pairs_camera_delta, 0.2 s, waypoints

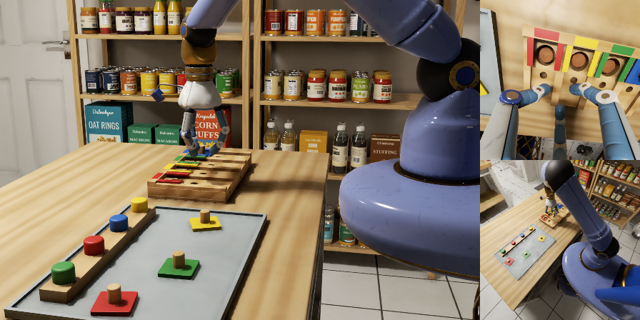R -85 -26 1152, 0 96 28, 52 -24 82, 36, tips 0 -26 147, 22 13 147, -23 13 147. Base. Camera 384, 0 -96 -27

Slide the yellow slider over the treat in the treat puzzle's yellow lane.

position x=+6 y=+15 z=-54 rotation rx=-0.5 ry=-3.1 rz=-1.0 grip=+1 thumb thumb_x=+0 thumb_y=+0 thumb_z=+0 index index_x=+0 index_y=+0 index_z=+0 middle middle_x=+0 middle_y=+0 middle_z=+0 | base forward=+0 left=+0 turn_left=+0.0
